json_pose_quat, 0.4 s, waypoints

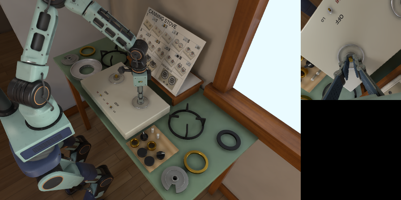R 445 -117 98, 0 0 -100, 53 85 0, 14. Base. Camera 28 -707 895, 42 51 -75, 78 -62 1
{"arm": {"position": [0.445, -0.117, 0.098], "rotation": [0.000, 0.276, 0.961, 0.002], "gripper": 0.014}, "base": [0.000, 0.000, 0.000]}

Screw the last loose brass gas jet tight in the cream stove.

{"arm": {"position": [0.444, -0.117, 0.098], "rotation": [-0.001, 0.278, 0.961, -0.001], "gripper": 0.029}}
